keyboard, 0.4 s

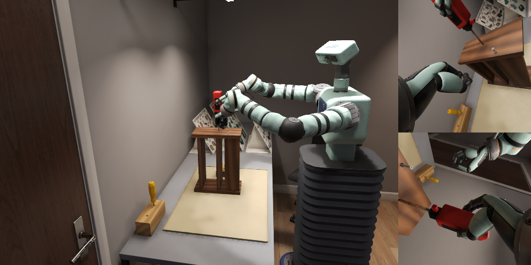R 93 313 1480, -78 52 36, -47 -10 -87, 34, tips 1 16 103, 18 61 105, 6 65 105. L 87 414 1297, -3 100 4, 62 5 -79, 0, tips 29 -54 86, 17 -35 53, 5 -33 53. Base. Camera 821, -1 31 95, 100 4 0

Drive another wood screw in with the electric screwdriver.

R> d1 r1 s1 x15 thumb -2 -2 3 index 0 2 1 L> d1
